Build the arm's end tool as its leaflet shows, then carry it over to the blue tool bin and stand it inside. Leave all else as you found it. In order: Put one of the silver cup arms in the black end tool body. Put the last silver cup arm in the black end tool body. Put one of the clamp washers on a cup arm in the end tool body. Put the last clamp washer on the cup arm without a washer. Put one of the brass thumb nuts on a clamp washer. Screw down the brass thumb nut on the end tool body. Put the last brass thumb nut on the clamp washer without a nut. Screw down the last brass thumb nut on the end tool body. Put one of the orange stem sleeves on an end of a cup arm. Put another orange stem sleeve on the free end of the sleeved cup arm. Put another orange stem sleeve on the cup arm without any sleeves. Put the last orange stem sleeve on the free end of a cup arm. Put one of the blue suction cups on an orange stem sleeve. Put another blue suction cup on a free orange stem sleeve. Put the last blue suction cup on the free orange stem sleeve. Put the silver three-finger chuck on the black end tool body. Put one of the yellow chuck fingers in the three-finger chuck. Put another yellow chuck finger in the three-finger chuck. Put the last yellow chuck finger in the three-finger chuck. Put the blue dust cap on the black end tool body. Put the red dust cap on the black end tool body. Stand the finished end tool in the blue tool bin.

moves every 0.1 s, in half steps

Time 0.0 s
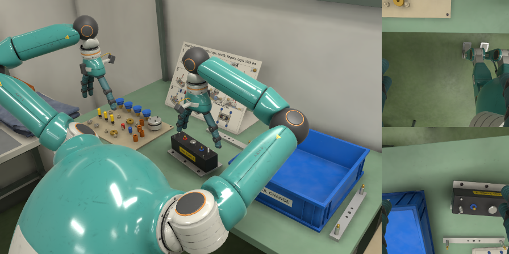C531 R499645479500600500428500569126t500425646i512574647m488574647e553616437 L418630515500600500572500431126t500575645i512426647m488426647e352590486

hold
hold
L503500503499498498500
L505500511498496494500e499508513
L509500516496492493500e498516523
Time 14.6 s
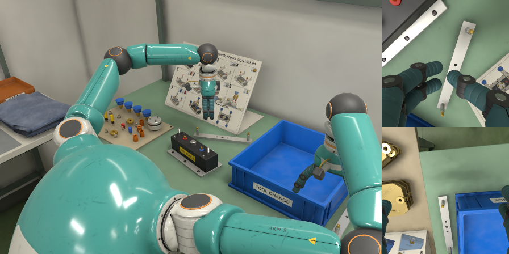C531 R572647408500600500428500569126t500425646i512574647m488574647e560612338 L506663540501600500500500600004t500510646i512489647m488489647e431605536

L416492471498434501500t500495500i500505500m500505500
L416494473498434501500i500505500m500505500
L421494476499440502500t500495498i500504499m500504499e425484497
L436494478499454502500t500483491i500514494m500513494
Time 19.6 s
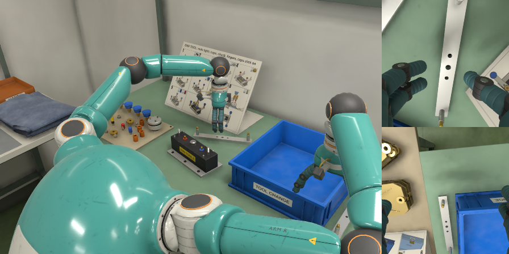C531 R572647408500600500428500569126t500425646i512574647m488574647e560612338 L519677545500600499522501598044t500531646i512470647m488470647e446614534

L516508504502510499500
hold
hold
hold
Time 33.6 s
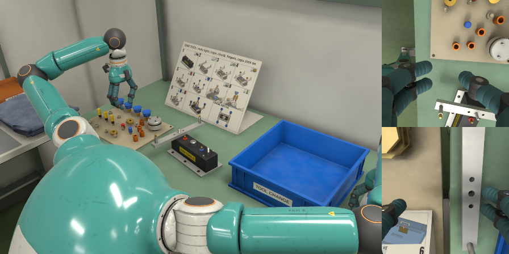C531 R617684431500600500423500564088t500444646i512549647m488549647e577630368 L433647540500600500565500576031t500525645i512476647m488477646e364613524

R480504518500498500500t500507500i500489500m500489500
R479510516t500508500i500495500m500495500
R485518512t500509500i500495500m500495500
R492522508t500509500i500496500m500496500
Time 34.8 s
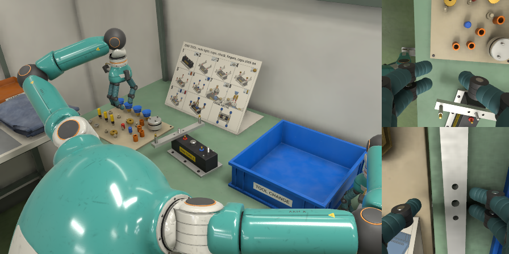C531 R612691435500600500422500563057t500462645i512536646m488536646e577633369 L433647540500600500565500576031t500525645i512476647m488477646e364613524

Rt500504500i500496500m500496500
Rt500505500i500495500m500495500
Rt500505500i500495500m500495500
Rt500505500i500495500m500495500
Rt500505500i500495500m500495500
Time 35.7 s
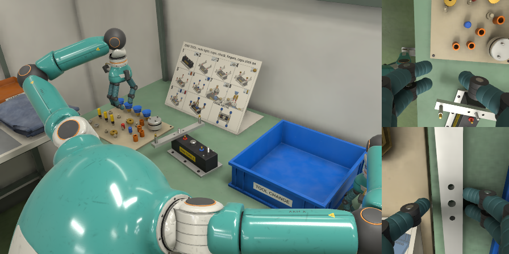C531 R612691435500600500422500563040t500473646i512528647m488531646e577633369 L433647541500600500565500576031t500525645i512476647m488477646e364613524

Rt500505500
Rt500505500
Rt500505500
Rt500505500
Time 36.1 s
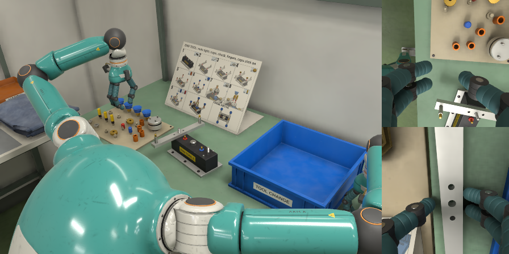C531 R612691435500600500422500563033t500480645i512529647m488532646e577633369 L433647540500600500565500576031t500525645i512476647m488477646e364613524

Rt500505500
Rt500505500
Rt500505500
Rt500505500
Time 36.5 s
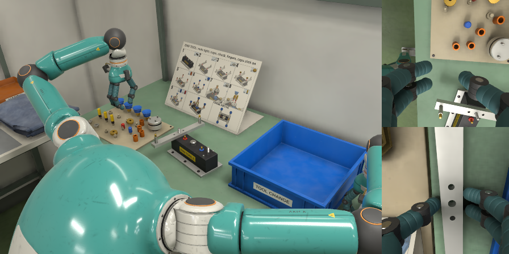C531 R612691435500600500422500563027t500486646i512529647m488532646e577633369 L433647540500600500565500576031t500525645i512476647m488477646e364613524

Rt500505500
Rt500503499i500497500m500497500
Rt500514493i500487497m500488498
Rt500524485i500477493m500479494
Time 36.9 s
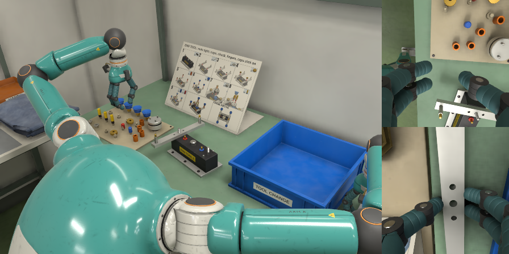C531 R612691435500600500422500563022t500490645i512528647m488529646e577633369 L433647540500600500565500576031t500525645i512476647m488477646e364613524

Rt500528482i500473491m500476493
Rt500526483i500474491m500477493
Rt500527483i500472490m500476492
hold
Rt500526484
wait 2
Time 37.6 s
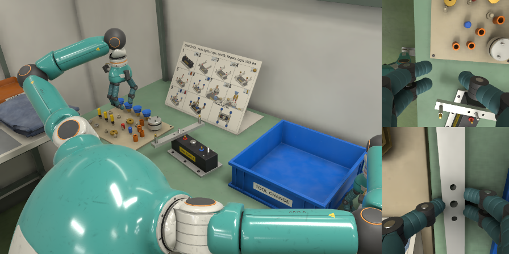C531 R612691435500600500422500563020t500491644i512528646m488528646e577633369 L433647540500600500565500576031t500525645i512476647m488477646e364613524

R500494500
R500490500
R498484501
R499480502
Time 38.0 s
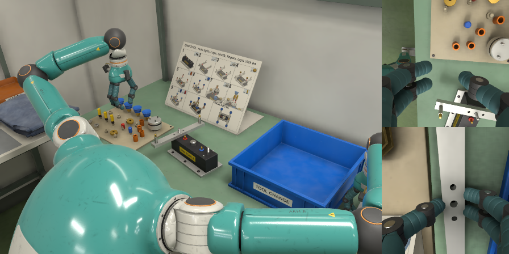C531 R612688435500600500422500563020t500491644i512528646m488528646e577632369 L433647541500600500565500576031t500525645i512476647m488477646e364613524

R501470502
R500458500
R500434500e499472504
R496412501
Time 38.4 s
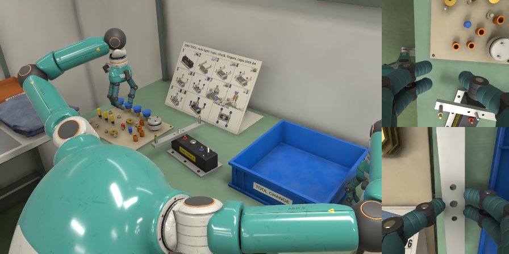C531 R612677435500600500422500563020t500491644i512528646m488528646e577629369 L433647540500600500565500576031t500525645i512476647m488477646e364613524

R480398510500502500500
R457400524500504500500
R427426544500506500500
R404462559500506500500
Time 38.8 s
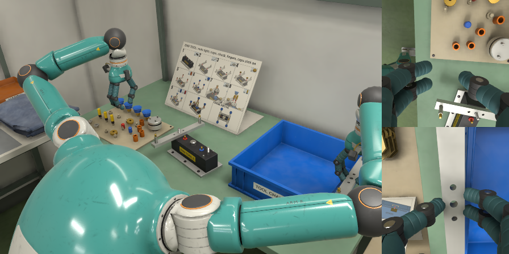C531 R600659442501600500424500565020t500491644i512528646m488528646e576623373 L433647540500600500565500576031t500525645i512476647m488477646e364613524

R394490568500506500500e502492537
R393502570500506500500e502496547
R390506567501506502500e501500551
R390504563501506502500t500525485m500475492e500500560
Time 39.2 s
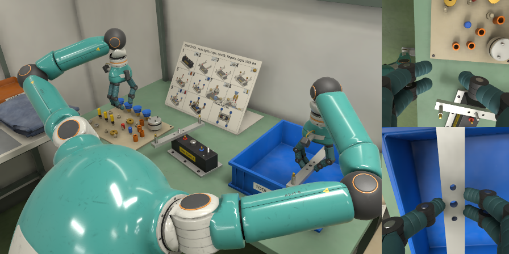C531 R579659455501600500427501568020t500491644i512528646m488528646e577622383 L433647541500600500564500576031t500525645i512476647m488477646e364613524

R390504563501506502500e497502567
R391504564501506502500e492500579
R393506566501506502500e486490580
R395502565501506502500e478476580
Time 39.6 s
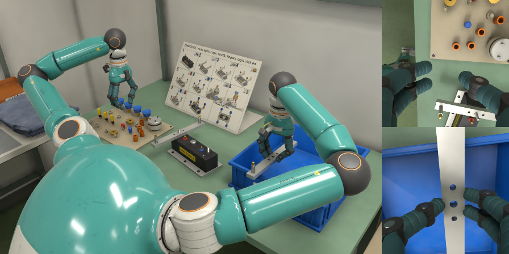C531 R553661471501600500431500572019t500491644i512527646m488528646e575621399 L433647541500600500564500576031t500525645i512476647m488477646e364613524

R397504563500506500500e474482581
R395506563500506500500e468490587
R394506561501506502500e462494589
R392500560502506501500e453490587
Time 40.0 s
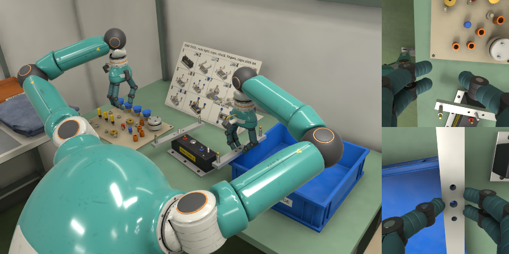C531 R530662484500600500434500575019t500491644i512527646m488528646e567618418 L433647541500600500565500576031t500525645i512476647m488477646e364613524

R395502557500506500500e446492585
R403502555500506500500e443494580
R423504545502504501500e453496558
R445504533502504501500
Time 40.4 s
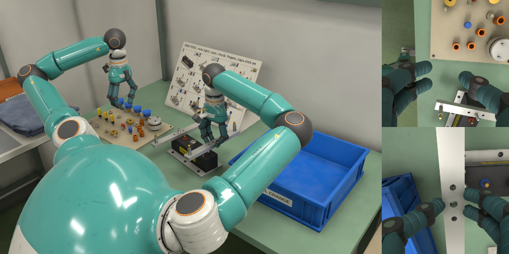C531 R510663495501600500437500578019t500491644i512527646m488528646e556617435 L432647541500600500565500576031t500525645i512476647m488477646e364613524

R468500519
R482498511
R493498506
R497498503
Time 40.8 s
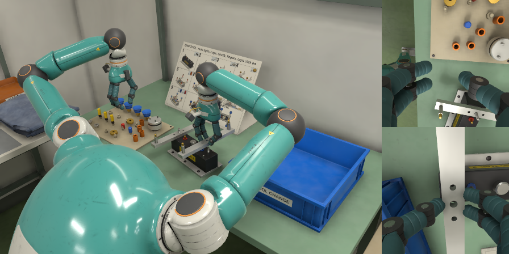C531 R507663497500600500438500578019t500491644i512527646m488528646e552617439 L433647541500600500565500576031t500525645i512476647m488477646e364613524

R500498500
Rt500525486i500472489
hold
hold
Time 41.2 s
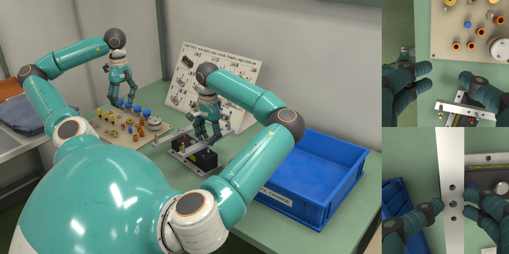C531 R507663497500600500438500578020t500491644i512527646m488527646e552617439 L433647541500600500565500576031t500525645i512476647m488477646e364613524

R502500499501502502500
R504504499503502503500
R504508499505502503500
R502510499 L500500500
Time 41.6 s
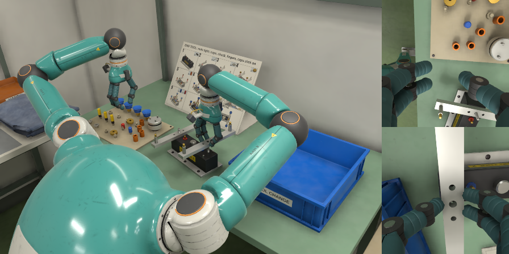C531 R507664497499600502439497579020t500490645i512527646m488527646e553618438 L433647541500600500565500576031t500525645i512476647m488477646e364613524

R500510500501500502500
R500510500
R500510500
R500510500
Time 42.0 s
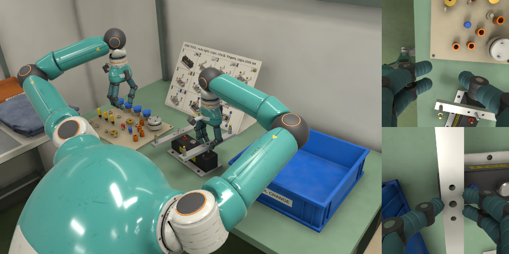C531 R507667497498600502439497579020t500490645i512527646m488527646e554619438 L433647541500600500565500576031t500525645i512476647m488477646e364613524

R500510500
R500510500
R500512500
R498512499
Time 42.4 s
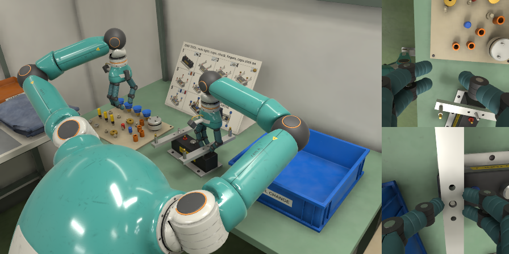C531 R507670497498600502439497579020t500490645i512527646m488527646e555621438 L433647541500600500564500576031t500525645i512476647m488477646e364613524

R498510499
R500510500
R500510500
R500510500
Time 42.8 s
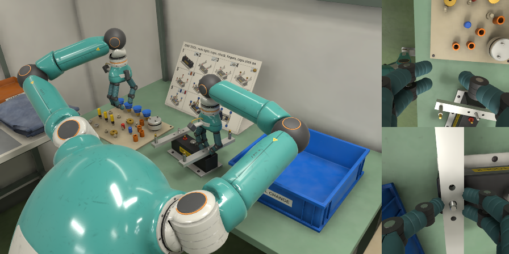C531 R507672497498600502439497579020t500490645i512527646m488527646e555622438 L433647541500600500564500576031t500525645i512476647m488477646e364613524

R500510500
R500508500
R500508500
R502506499
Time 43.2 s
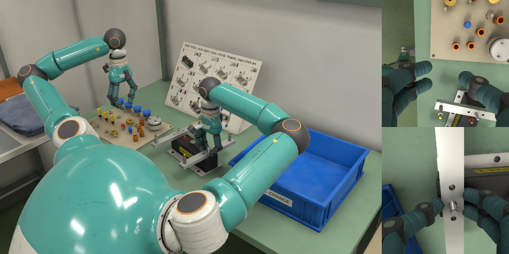C531 R507674497498600502439497579020t500490645i512527646m488527646e555624438 L433647541500600500565500576031t500525645i512476647m488477646e364613524

hold
hold
hold
Rt500513494i500486496m500488497 L490512509500496500500
Rt500499500i500499500m500499500 L477524521500490500500
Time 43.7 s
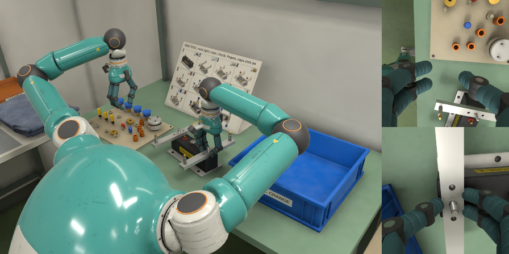C531 R507674497498600502439497579020t500490645i512527646m488527646e555624438 L432647541500600500564500577031t500525645i512476647m488477646e363614523

Rt500499500i500501500m500501500 L458538538500482500500
R500498500t500498500i500502500m500502500 L443550550500476500500e465526476
R500484500t500497500i500503500m500503500 L433562557500470500500e462532473
R503466497t500488500i500508500m500508500 L427572561500468500500
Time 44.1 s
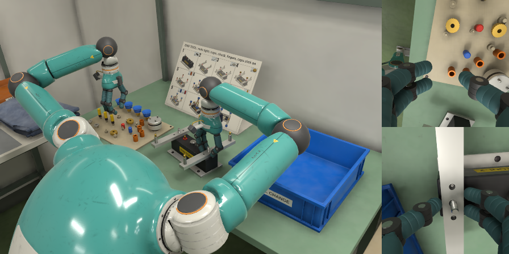C531 R508673497498600502439497579026t500487645i512530646m488530646e555623438 L420659551500600499549501587031t500525645i512476647m488477646e356619518

R513452480t500479500i500511500m500511500 L423576562500466500500
R530448459i500507500m500507500e523466463 L423574562502466499500
R552458430498500499500i500501500m500501500 L425568561502468501500
R566474408t500496500i500496500m500496500 L429562558502470501500e492508492
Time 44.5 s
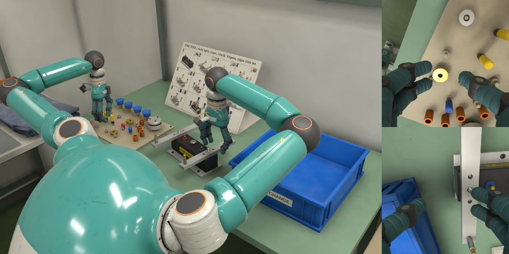C531 R514663488499600502439497579054t500467645i512538647m488539646e561617429 L404675565500600499526501597031t500525645i512476647m488477646e351621513

R570484398i500495500m500495500 L443548549502476501500e495508495
R568484397m500496500 L460534536502482499500
R568480399 L475522521502490499500
R573478400498500499500 L485512512500494500500
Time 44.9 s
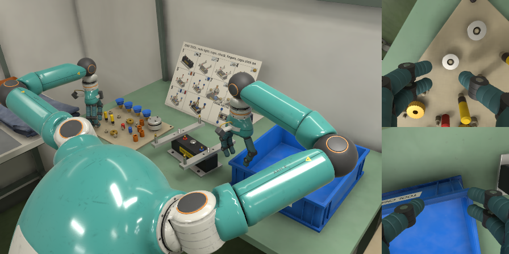C531 R529659466499600502439497579051t500466645i512534647m488534647e572617406 L394683573500600499512501599031t500525645i512476647m488477646e350622513

R572480404 L493504506
R568482405e510492383
R570484405e500492378
R574484404498500499500e489490375
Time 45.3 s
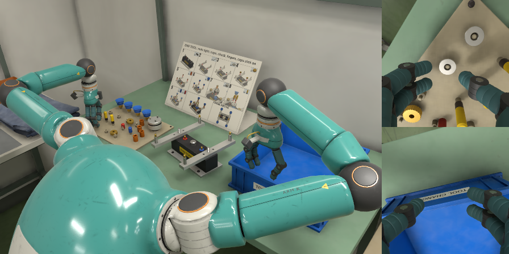C531 R543655448499600502439498579051t500466645i512534647m488534647e575616379 L393684574500600499511501599031t500525645i512476647m488477646e350622513

R575482401
R573478400
R571478402498500499500
R568480405
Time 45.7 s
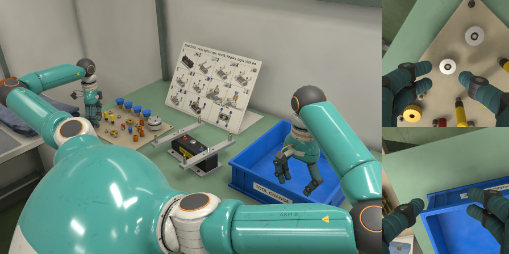C531 R559651426500600501439499579051t500466645i512534647m488534647e569614352 L393684574500600499511501599031t500525645i512476647m488477646e350622513

R557484420
R544488439498500499500
R531492461
R518496474
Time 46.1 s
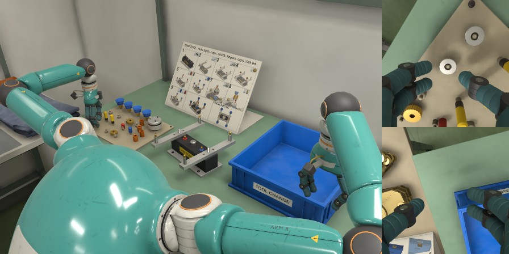C531 R571647410500600500439500579051t500466645i512534647m488534647e561612339 L393684574500600499511501599031t500525645i512476647m488477646e350622513

R509498487
hold
hold
hold
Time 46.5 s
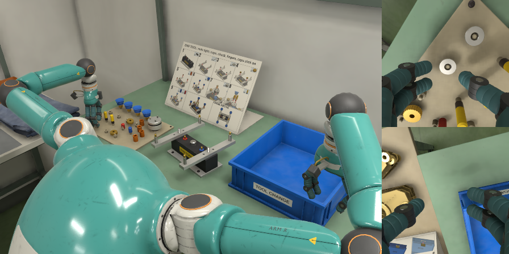C531 R572647408500600500439500579051t500466645i512534647m488534647e560612338 L393684574500600499511501599031t500525645i512476647m488477646e350622513

hold
L495502503
L491504505502500501500
L491514505
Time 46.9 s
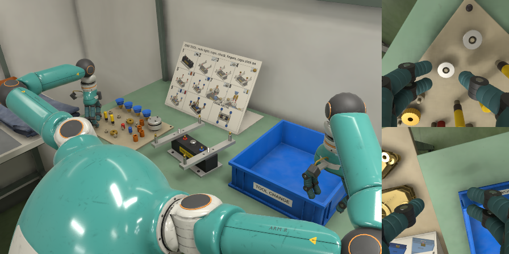C531 R572647408500600500439500579051t500466645i512534647m488534647e560612338 L392685575500600500511500599031t500525645i512476647m488477646e350622513

L493520504
L495518503
L499512502
hold
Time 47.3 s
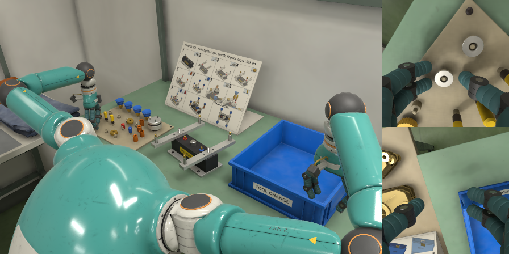C531 R572647408500600500439500579051t500466645i512534647m488534647e560612338 L391688575499600500511500599031t500525645i512476647m488477646e350622513

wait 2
Lt500496500i500505500m500505500
hold
Lt500496500i500505500
Lt500496500i500505500m500505500
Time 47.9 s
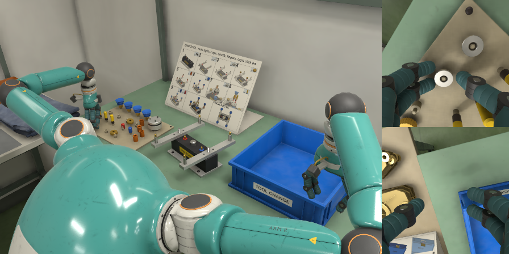C531 R572647408500600500439500579051t500466645i512534647m488534647e560612338 L391688575499600500511500599024t500521645i512480647m488481646e350622513

Lt500496500i500505500
Lt500496500i500505500m500505500
Lt500496500i500505500m500505500
Lt500501500i500505500m500499500
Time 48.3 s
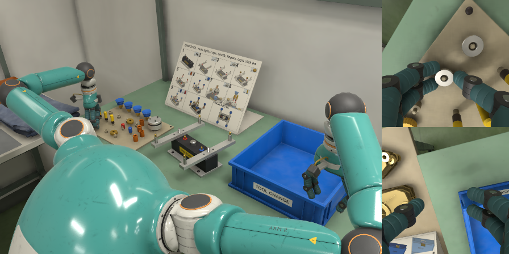C531 R572647408500600500439500579051t500466645i512534647m488534647e560612338 L391688575499600500511500599015t500518645i512486647m488485647e350622513

Lt500499499i500501499m500502499
Lt500495498i500502498m500504498
Lt500493497i500503498m500505498
Lt500493498
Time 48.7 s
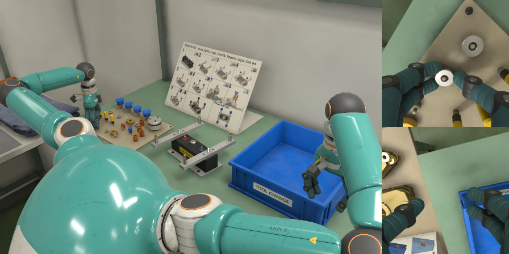C531 R572647408500600500439500579051t500466645i512534647m488534647e560612338 L391688575499600500511500599014t500517645i512487646m488485646e350622513

Lt500494499
L500498500t500495499m500505499
L500492500
L500486500
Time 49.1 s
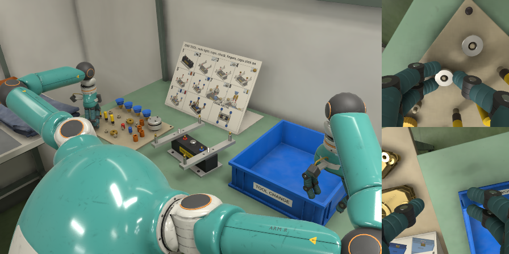C531 R572647408500600500439500579051t500466645i512534647m488534647e560612338 L391687575499600500511500599014t500517645i512487646m488485647e350622513

L500484500
L499476498
L500464500
L514456492500506500500
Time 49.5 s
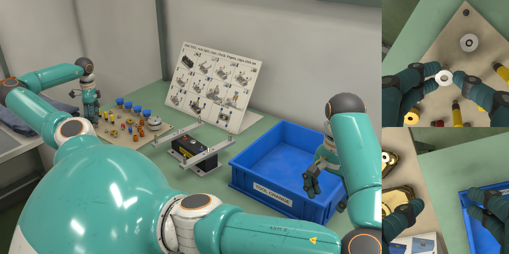C531 R572647408500600500439500579051t500466645i512534647m488534647e560612338 L391682575500600500511500599014t500517645i512487646m488485647e350621512

L537450476500516500500e501504502
L564456454500526500500e503506505
L589472439498534501500e509498512
L602482431498538501500e520490521
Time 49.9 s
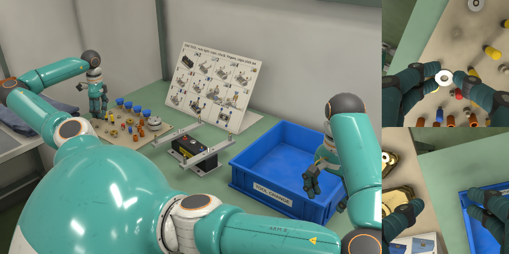C531 R572647408500600500439501579051t500466645i512534647m488534647e560612338 L404673566500600501529500596014t500517645i512487646m488485647e351622514

L606484432498538499500t500493498i500504499m500506498e531482529
L608486432498538499500t500492497i500505498m500507497e541480537
L612482431498538501500e551476544
L609482429498538501500
